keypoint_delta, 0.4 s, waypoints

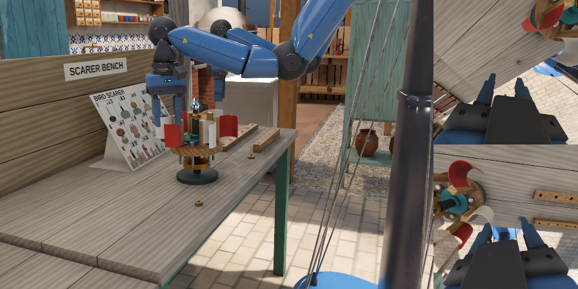R 7 216 1383, -4 100 0, 12 1 99, 64. L -132 220 1007, 0 100 0, 93 0 36, 44. Base. Camera 464, 0 27 96, 100 2 0

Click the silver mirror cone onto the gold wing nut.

R523526547513501500499499501 L499500500500500501501500500 B500500500
